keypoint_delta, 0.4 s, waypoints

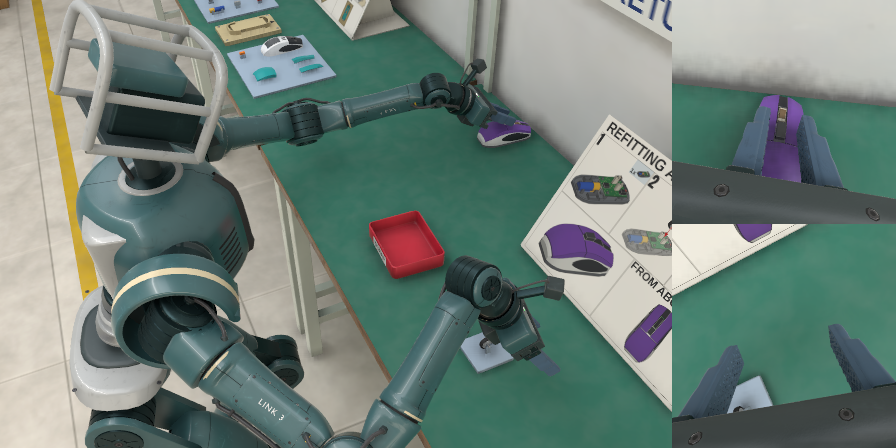R 264 880 669, 57 82 8, 13 0 -99, 76. L 339 918 1358, 83 51 21, 24 0 -97, 25. Base. Camera 978, -4 67 74, 100 6 0

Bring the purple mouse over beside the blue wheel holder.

R500500500 L504512501500499499499499499 B500500500
